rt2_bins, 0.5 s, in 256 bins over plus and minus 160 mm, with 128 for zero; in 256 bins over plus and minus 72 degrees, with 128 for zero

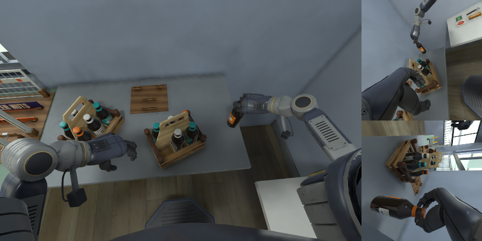R 503 -313 237, 71 -1 -71, 0 100 -1, 19, tips 15 28 124, 24 64 126, 6 61 125, -10 41 57, -21 40 52. L 273 151 333, -1 0 -100, -53 85 0, 42, tips 15 -18 124, 24 -75 125, 6 -75 125, -10 -41 66, -21 -40 60. Base. Head -6 60. Camera 99 -8 855, 49 -5 -87, -10 -99 0

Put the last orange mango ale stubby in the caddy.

0 124 137 154 128 127 130 243 128 128 128 128 127 127 128 128 128 128 129 127 128 128 128 128 128 128 128 128 128 143 128 128 128 128 128 128 128 128 128 128 128 128 128 128 128 128 128 128 128 128
